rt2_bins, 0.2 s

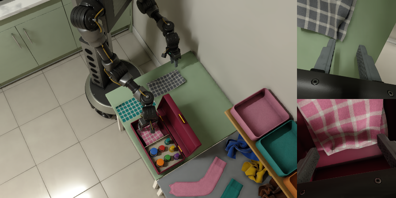R 501 -398 41, 1 -1 -100, -57 -82 0, 98. L 457 67 62, 26 -16 -95, -81 49 -31, 36. Base. Camera 714 -936 1753, -16 37 -91, 89 46 3

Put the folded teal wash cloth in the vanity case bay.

0 127 128 137 128 128 129 37 128 128 128 128 128 128 171 128 128 128
